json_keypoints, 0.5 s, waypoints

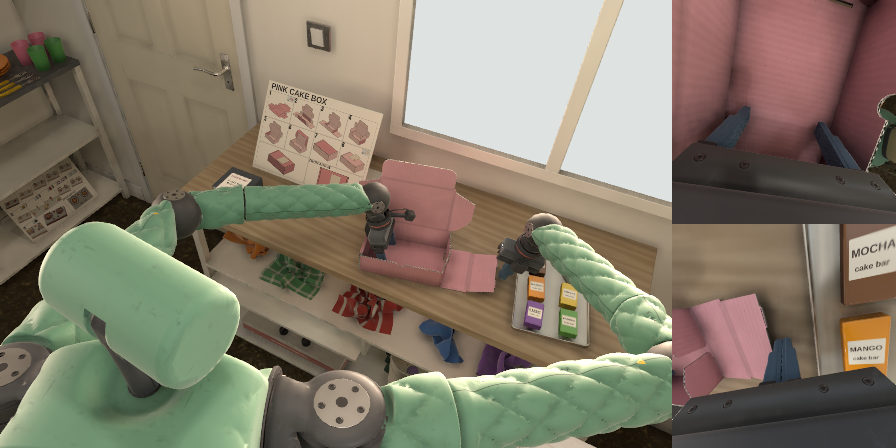R 717 -636 30, 12 24 -96, -18 -95 -25, 0. L 775 -319 17, -5 -25 -97, -98 18 0, 90. Base. Camera -230 -281 1136, 70 8 -71, 10 -99 -1
{"right": {"points": [701.8, -664.8, 145.3, 718.5, -627.0, 32.2, 715.0, -646.0, 27.1]}, "left": {"points": [780.6, -289.6, 132.9, 720.9, -308.8, 16.7, 829.2, -329.2, 16.7]}, "base": [0.0, 0.0, 0.000]}

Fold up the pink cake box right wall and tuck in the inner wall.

{"right": {"points": [700.8, -667.6, 133.6, 719.0, -625.3, 22.0, 714.6, -648.7, 15.2]}, "left": {"points": [781.0, -289.2, 121.0, 720.9, -309.1, 5.1, 829.5, -329.4, 4.9]}, "base": [0.0, 0.0, -0.001]}
